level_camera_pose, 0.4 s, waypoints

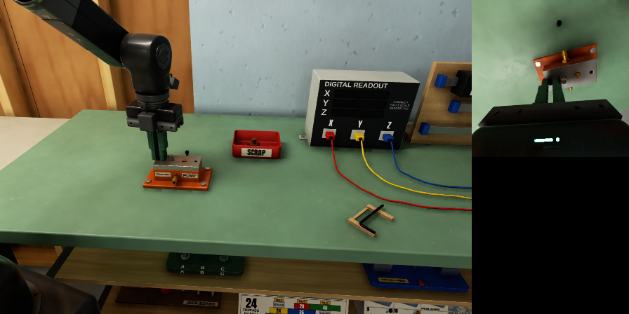R -170 348 625, -1 100 0, 98 1 -22, 8. Camera 415, 1 49 87, 100 -2 0
R457587406499600500598501478008

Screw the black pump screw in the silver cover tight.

R457587406500600500565501424006
